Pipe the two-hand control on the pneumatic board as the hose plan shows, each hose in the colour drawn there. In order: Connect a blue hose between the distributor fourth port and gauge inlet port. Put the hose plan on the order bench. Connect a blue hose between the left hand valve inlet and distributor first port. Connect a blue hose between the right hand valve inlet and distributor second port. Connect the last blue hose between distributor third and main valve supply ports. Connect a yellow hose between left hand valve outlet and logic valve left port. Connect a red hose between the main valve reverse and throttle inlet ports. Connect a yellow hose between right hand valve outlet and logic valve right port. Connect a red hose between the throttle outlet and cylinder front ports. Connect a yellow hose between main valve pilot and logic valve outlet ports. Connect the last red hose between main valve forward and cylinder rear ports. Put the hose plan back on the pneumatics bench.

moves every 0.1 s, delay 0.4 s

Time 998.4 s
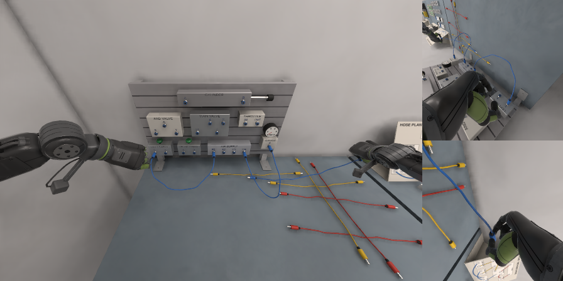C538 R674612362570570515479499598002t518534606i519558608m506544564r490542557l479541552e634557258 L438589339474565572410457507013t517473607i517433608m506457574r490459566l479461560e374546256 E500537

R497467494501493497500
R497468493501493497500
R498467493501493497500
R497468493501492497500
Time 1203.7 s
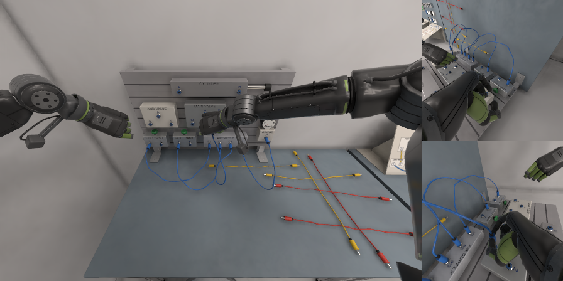C541 R505585365507571570401514496002t517534606i520557609m506546563r490543556l478541551e586518298 L422573351470562572414450507013t518473607i517433608m506456575r490460566l479461560e376545260 E500540

R501499498m500499501
Rl500500501
hold
hold
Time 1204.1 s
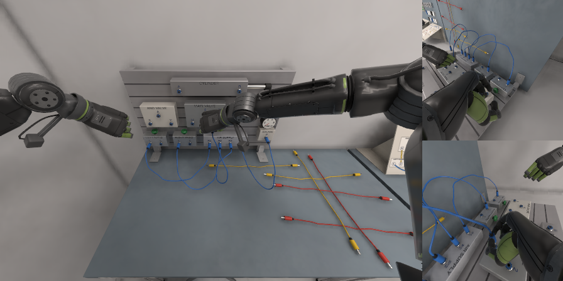C541 R505584366506571570401514494003t518534606i519557608m506546563r490543556l478541551e586518298 L422573351470562572414450507013t518473607i517433608m506456575r490460566l479461560e376545260 E500540

R501499500499500500500
R501499501498500500500
R501499503497500500500
R501499504496499500500
R502499504495499500500
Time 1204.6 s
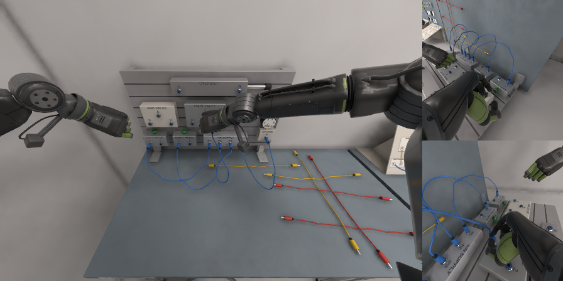C541 R505584366506571570401514494002t518534606i519557608m506545563r490543556l478541551e586518298 L422573351470562572414450507013t518473607i517433608m506456575r490460566l479461560e376545260 E500540

R502499504495499500500e499509505
R501499504496500500500
R500499502497500501500
R501499501
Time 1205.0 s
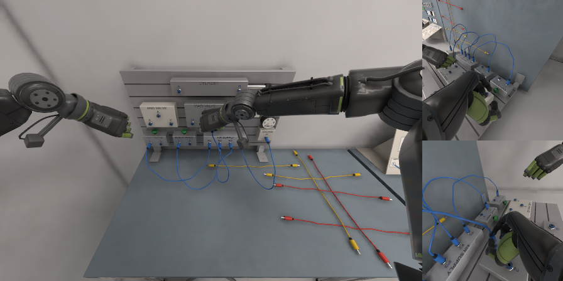C541 R505584367506574567401514493002t518534606i519557608m506545564r490543556l478541552e586520299 L422573351470562572414450507013t518473607i517433608m506456575r490460566l479461560e376545260 E500540

R502498501
R502499501
R501499501
R501499501
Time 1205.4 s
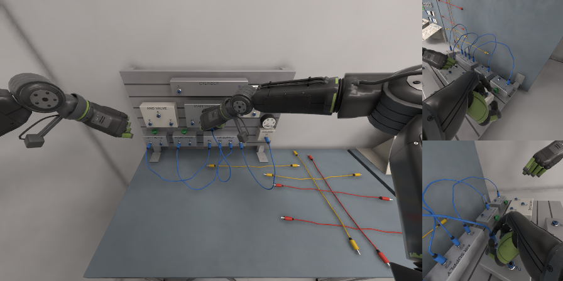C541 R505585369505578563401514492002t518534606i519557608m506545564r490543556l478541552e585523301 L422573351470562572414450507013t518473607i517433608m506456575r490460566l479461560e376545260 E500540

R501499501
R501499502
R501498502
R501498502
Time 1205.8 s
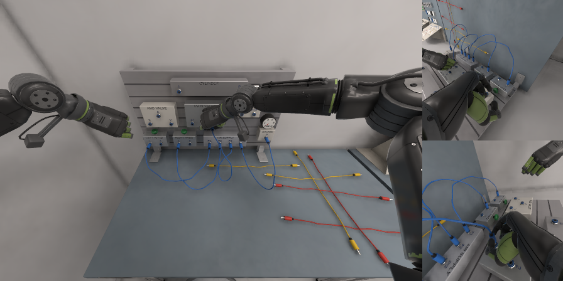C541 R505585370505578562401513491002t518534606i519557608m506545564r490543556l478541552e585524301 L422573351470562572414450507013t518473607i517433608m506456575r490460566l479461560e376545260 E500540

R501499503t499506498i501494497
Rt499507497i501493496
R501499499t499508496i501492496m500500499l500500499
Rt500509496
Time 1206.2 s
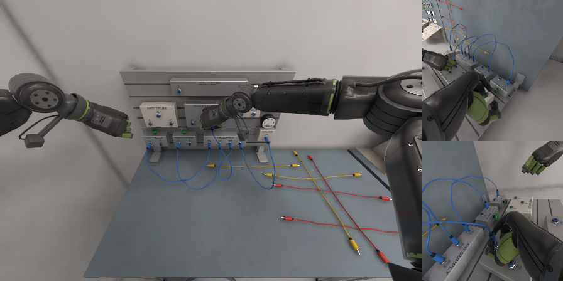C541 R505585371505578562401513491002t519533606i519557608m506545564r490543556l478541552e585525302 L422573351470562572414450507013t518473607i517433608m506456575r490460566l479461560e376545260 E500540

hold
hold
hold
hold
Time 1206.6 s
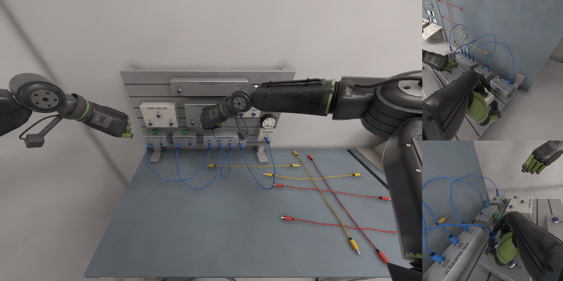C541 R505585372505578562401513491002t518533606i518557608m506545563r490543556l478541551e585526302 L422573351470562572414450507013t518473607i517433608m506456575r490460566l479461560e376545260 E500540

R501499498502499500500t499506497i501494497m500501500
R501499498505499500500t499505498i501495498
R501499498506499500500
R501498498506499500500i501495497m500500501l501500501
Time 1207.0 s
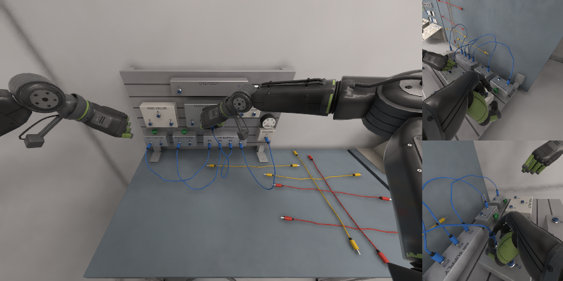C541 R505585371505578562401513491002t518533607i518557608m506545563r490543556l478541551e585525301 L422573351470562572414450507013t518473607i517433608m506456575r490460566l479461560e376545260 E500540

R501499498504500501500
R501499498503500501500
hold
hold
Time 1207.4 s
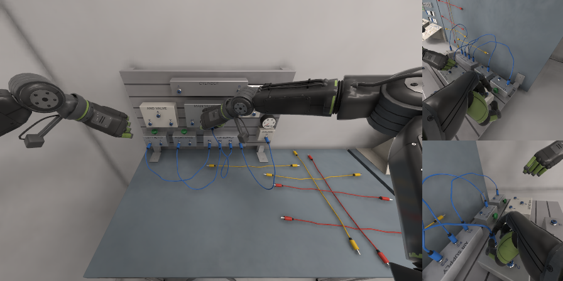C541 R505585371504575566401513491003t518533607i518558609m506545563r490543556l478541551e585524301 L422573351470562572414450507013t518473607i517433608m506456575r490460566l479461560e376545260 E500540

hold
hold
hold
R501498499
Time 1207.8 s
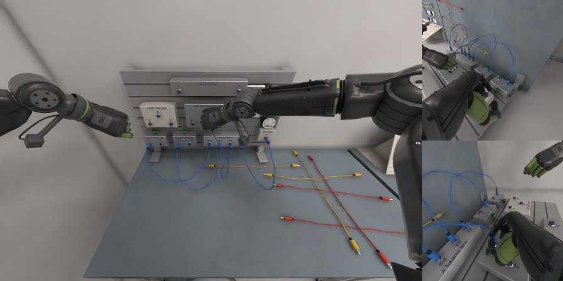C541 R505584371503572570401513491003t518533607i518558608m506545563r490543556l478541551e586522300 L422573351470562572414450507013t518473607i517433608m506456575r490460566l479461560e376545260 E500540

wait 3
Rt500507496i501493496r500500501
R501499500t500509495i502491495
R501499501r499500500
Rt500510495i502490495r500500499
R501499502t501512494i502488494m500500499l500500499
R501499503t501514492i502487492
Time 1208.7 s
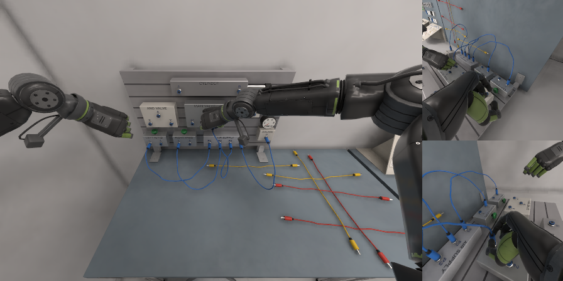C541 R505584371503572570401513491003t518533607i518558608m506545563r490543556l478541551e586523300 L422573351470562572414450507013t518473607i517433608m506456575r490460566l479461560e376545260 E500540

R501498503t501516491i503485491
R501499503t500517490i502484489
R500499504t501519489i502482488
R501499505
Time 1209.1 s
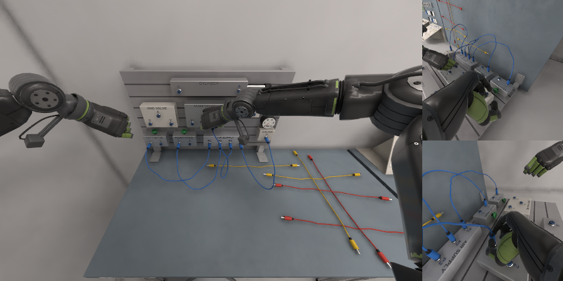C541 R505584372503572570401513491003t518533606i519557608m506545563r490543556l478541551e586523301 L422573351470562572414450507013t518473607i517433608m506456575r490460566l479461560e376545260 E500540

R501499505
R502499506t500519489
R502499506
R502499507
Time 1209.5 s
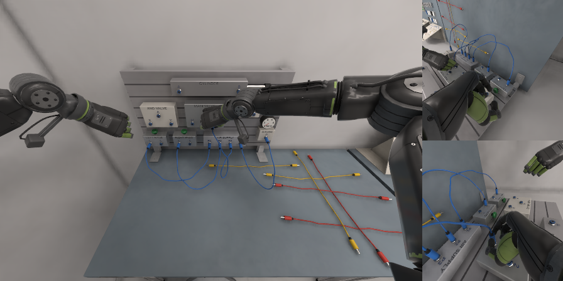C541 R505584373503572570401513491003t519534606i519558608m506545563r490543556l478541551e585524301 L422573352470562572414450507013t518473607i517433608m506456575r490460566l479461560e376545260 E500540

R502499506
R502499506
R502499507501500500500
R502499508
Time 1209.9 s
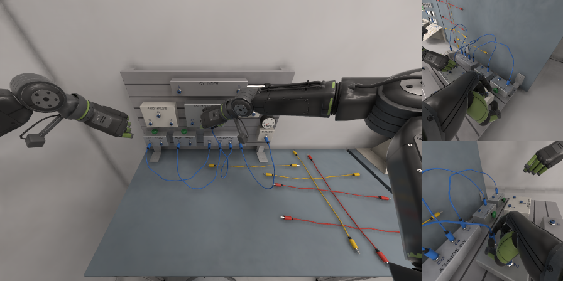C540 R505584374503572570401513491003t520534606i519557608m506545563r490543556l478541551e585525302 L422573352470562572414450507013t518473607i517433608m506456575r490460566l479461560e376545261 E500540

hold
R501500501500500500500
hold
hold
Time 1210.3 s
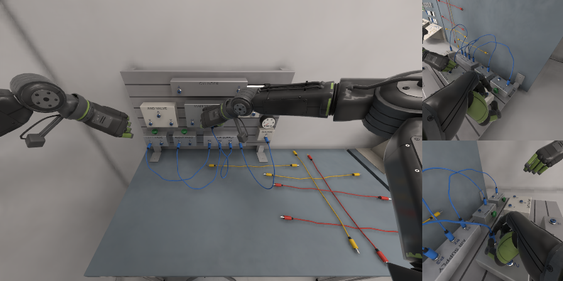C540 R505584375503572570401513491003t520534606i519557608m506545563r490543556l478541551e585526303 L422573352470562572414450507013t518473607i517433608m506456575r490460566l479461560e376545261 E500540

hold
hold
hold
R502499501
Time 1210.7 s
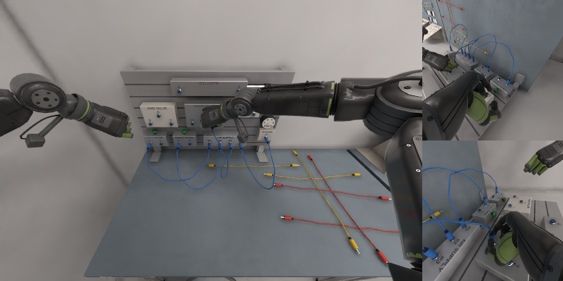C541 R505584375503571570401513491003t520533606i518557608m506545563r490543556l478541551e585525302 L422573352470562572414450507013t518473607i517433608m506456575r490460566l479461560e376545261 E500540

R502499500
R501499499
R501499498
hold
R501499497
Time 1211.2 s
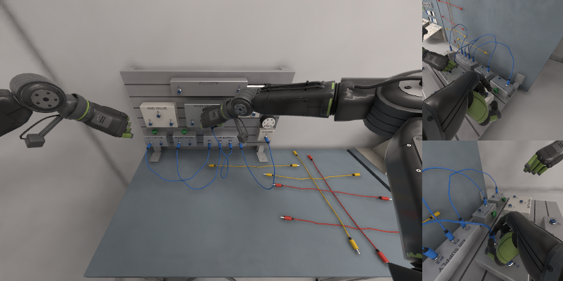C541 R505584374503572570401513491003t520534606i518557608m506545563r490543556l478541551e585525302 L422573352470562572414450507013t518473607i517433608m506456575r490460566l479461560e376545261 E500540

R501499496
R501499496t498517490i503483489l500501500
R501499496t499518489i504483488
R501499495t500519488i504482487
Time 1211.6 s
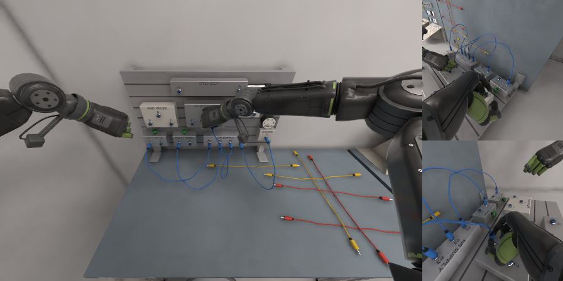C541 R505584374503572570401513491002t520534607i518557608m506545563r490543556l478541551e585525301 L422573351470562572414450507013t518473607i517433608m506456575r490460566l479461560e376545260 E500540

Rt500519488
hold
hold
R501498497t500510495i502490494
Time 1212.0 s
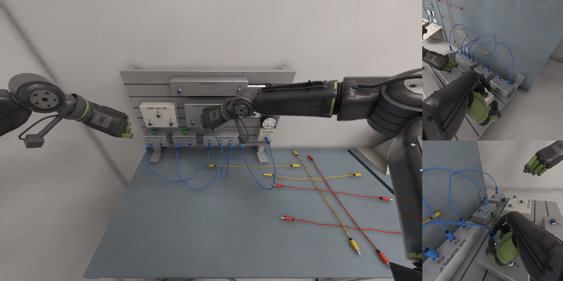C541 R505584373503572570401513491002t518534607i519557609m506545563r490543556l478542551e586524300 L422573351470562572414450507013t518473607i517433608m506456575r490460566l479461560e376545259 E500540

Rt501500500i500499500
R500498498t500498500i500502500
Rt500495501i499504499
R501499498t499491500i499510498m500499503r500499502l500499501
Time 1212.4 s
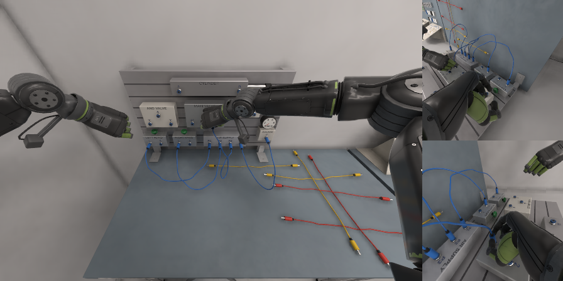C541 R505584373503572570401513491002t517534607i518557609m506545563r490543556l478542551e586524300 L422573351470562572414450507013t518473607i517433608m506456575r490460566l479461560e376545259 E500540

Rt500492500m500499506r500497503l501497503
Rt500498499i499505500r500498506l501498506
Rt501502499i500501500m500500506r500499504l501499504
Ri500499500m500500506r500500503l500500503
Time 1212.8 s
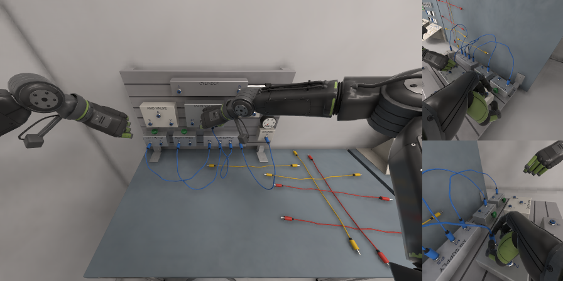C541 R505584373503572570401513491007t517530607i518560609m506545563r490543556l478542551e586524301 L422573351470562572414450507013t518473607i517433608m506456575r490460566l479461560e376545260 E500540

Rr500500502l500500502
R501497498r500500502
R500490495m500500501r500500502l500500502 L503499497501497499500
R500483491501501500500r500500502l500500502 L506499495501494498500
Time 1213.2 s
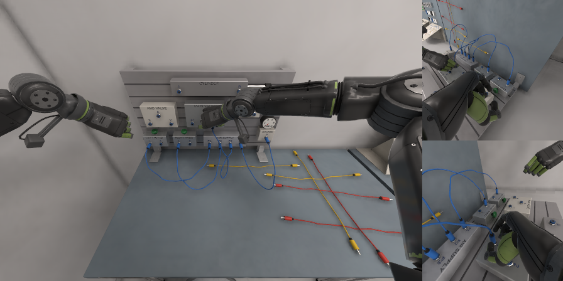C541 R505584373503572570401513491014t517526607i517567608m506544570r490541561l479540556e586524301 L422573351470562572414450507013t518473607i517433608m506456575r490460566l479461560e376545260 E500540

R506479484501504500500m500500501r500500503 L508500493502492497500
R515480477500508500500r500500502e507471481 L510500492502490497500
R524484470500512500500l501499501 L512500491503487496500
R531489466500515500500e522483477 L513500491503486495500
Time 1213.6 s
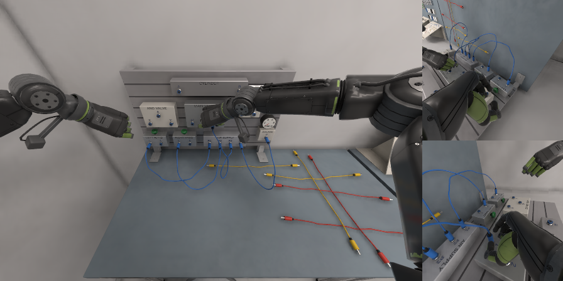C541 R505583372503572570401513491013t517527606i517567608m506544573r490540564l478540558e586524300 L423573351469562572414450505013t518473607i517433608m506456575r490460566l479461560e376545259 E500540

R533492465500516500500 L513501491503486495500
R534492466500517500500 L514501492503486496500
R534491466500517500500 L513501492503486496500
R534493468500517500500 L512501492503486495500
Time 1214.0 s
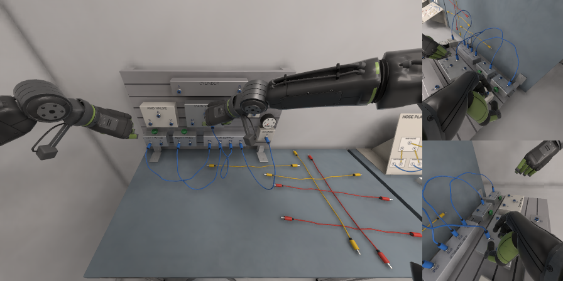C541 R512575362513571569401514504013t517527606i517567608m506544574r490540566l479539560e590512292 L427574348460561568411455488013t518473607i517433608m506456575r490460566l479461560e376545259 E500540

R534500478501517500500 L511500491502486495500
R534508489501517501500 L512500491502486495500
R534512495501517502500 L512501491503486495500
R535513496501517502500 L512502492503486496500
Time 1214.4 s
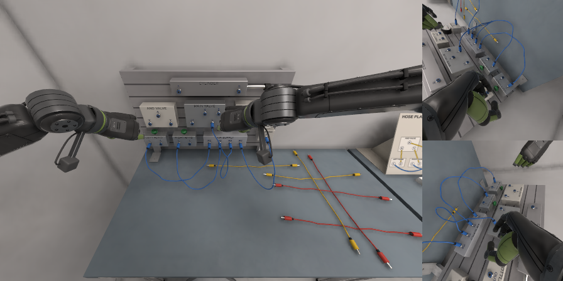C541 R527571348528571565405513528013t517527606i517567608m506544574r490540566l479539560e601509283 L431574345451562561413462468013t518473607i517433608m506456575r490460566l479461560e376545261 E500540

R535513496502517501500e516517497 L512501491503486496500
R535512496502517501500 L512500491503486495500e509492515
R535512496502517502500e516520497 L512500491503486495500
R534512496502516502500e517526497 L511500491503486496500
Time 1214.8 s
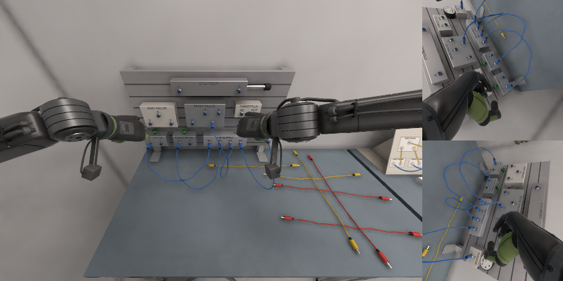C541 R542575343542570557414510551013t517527606i517567608m506544574r490540566l479539560e608512278 L435575341443563553419470449013t518473607i517433608m506456575r490460566l479461560e378544265 E500540

R534513496501516501500 L511502491502486496500
R534511496502516501500 L511500491502486495500
R534512496502516502500e513521494 L511501491503486495500
R534512496502516502500 L511501491503486496500
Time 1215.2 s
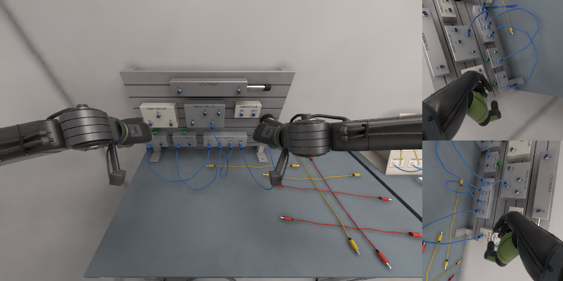C541 R557581341553570547429506570013t517527606i517567608m506544574r490540566l479539560e615519276 L440576338438565543430478432013t518473607i517433608m506456575r490460566l479461560e382541271 E500540

R531511497502515501500 L510501492502487496500
R528509497501514501500 L509501493502488496500
R521507497501511501500 L506501494502491497500
R513504497501507500500 L504500496501494498500
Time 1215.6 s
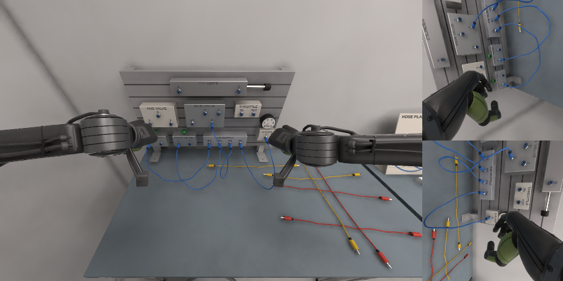C541 R572586340561571536448502585013t517527606i517567608m506544574r490540566l479539560e622529273 L444577334435568532444485418013t518473607i517433608m506456575r490460566l479461560e387540279 E500540

R506501497 L501499497
hold
R499499499500500500500
hold
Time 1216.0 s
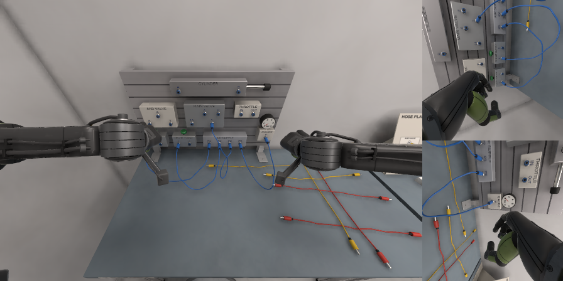C541 R582590338565572526463500593013t517527606i517567608m506544574r490540566l479539560e625534270 L447578331434571525456490411013t518473607i517433608m506456575r490460566l479461560e392539286 E500540

hold
hold
R499499499 L499500499
R498499499 L498500499
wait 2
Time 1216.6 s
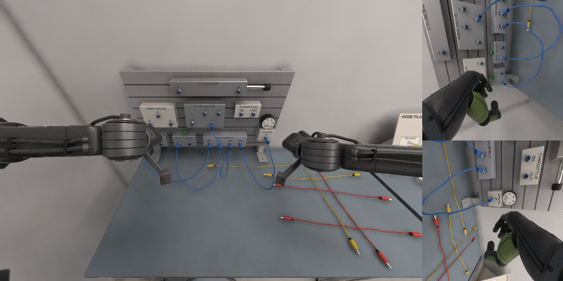C541 R584591338566571524466500594013t517527606i517567608m506544574r490540566l479539560e626535270 L447578331434571523458490410013t518473607i517433608m506456575r490460566l479461560e394539287 E500540

hold
B500499500
B500492500
B499480500
B499466500
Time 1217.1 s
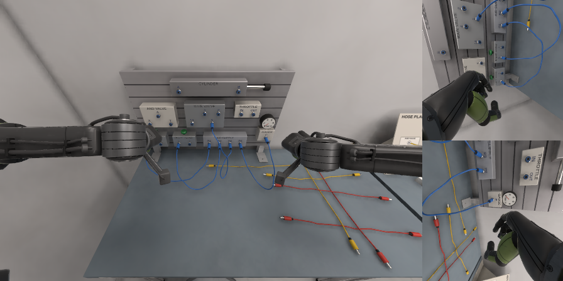C541 R583591338566571524466500594013t517527606i517567608m506544574r490540566l479539560e626535270 L447578331434571523458490410013t518473607i517433608m506456575r490460566l479461560e393539286 E500540

B499456500
B499450500
B499449500
B499453500
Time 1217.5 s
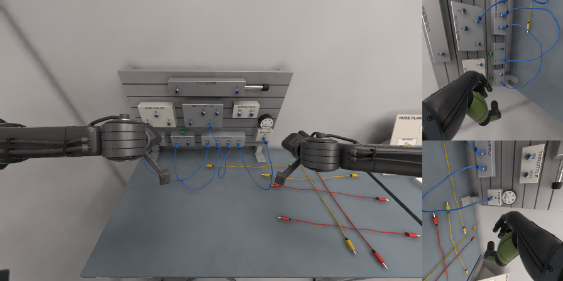C541 R584590338566571524466500594013t517527606i517567608m506544574r490540566l479539560e627535270 L448579331434572523458491410013t518473607i517433608m506456575r490460566l479461560e394539286 E500540

B499462501
R494497499 B499476501
R494497499 L494500498 B500490500
hold
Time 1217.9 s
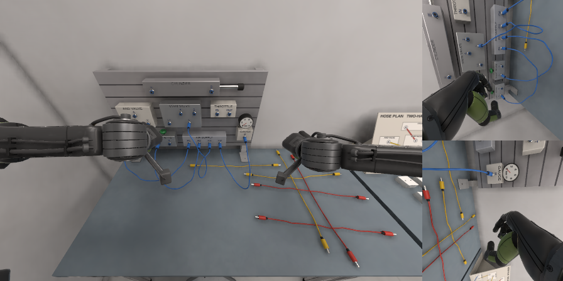C541 R583591338565572524466500594013t517527606i517567608m506544574r490540566l479539560e625535270 L447578331434571523458490410013t518473607i517433608m506456575r490460566l479461560e393539287 E500540

hold
hold
hold
hold
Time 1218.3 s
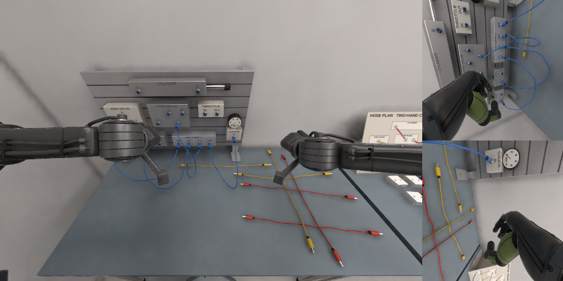C541 R582591338565572525465500594013t517527606i517567608m506544574r490540566l479539560e623534271 L445578331434571523458490410013t518473607i517433608m506456575r490460566l479461560e390539285 E500540

hold
hold
hold
R498504504500502500500
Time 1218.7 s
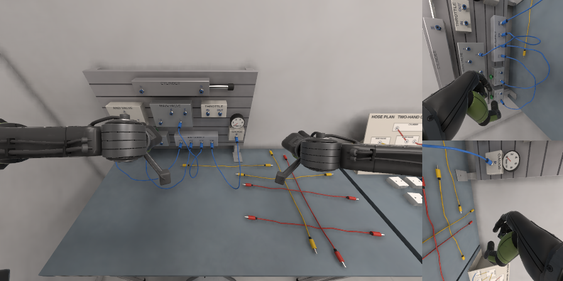C541 R583591338566571524466500594013t517527606i517567608m506544574r490540566l479539560e626535270 L447578331434571523458490410013t518473607i517433608m506456575r490460566l479461560e394539286 E500540

R498511510500503500500
R498519517500505500500
R497523521500506500500e485513527
R496527524500507500500
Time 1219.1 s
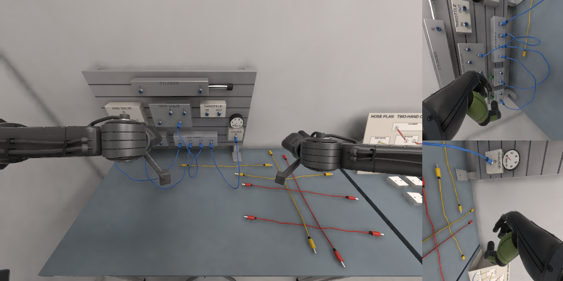C541 R583591338566571524466500594013t517527606i517567608m506544574r490540566l479539560e626535270 L447578331434571523458490410013t518473607i517433608m506456575r490460566l479461560e393539286 E500540

R497529525501508500500
R497530526501508500500
R496529526501508500500
R496529526500508500500
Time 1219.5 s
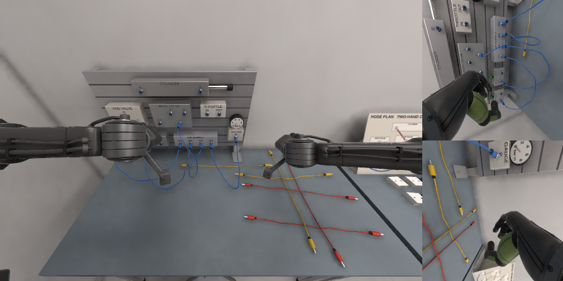C541 R582600346567572518474500596013t517527606i517567608m506544574r490540566l479539560e621538279 L447579331434571523458490410013t518473607i517433608m506456575r490460566l479461560e393539286 E500540

R497529526500508500500
R497529527501508500500e472518522
R497529526501508500500
R497531520501506500500
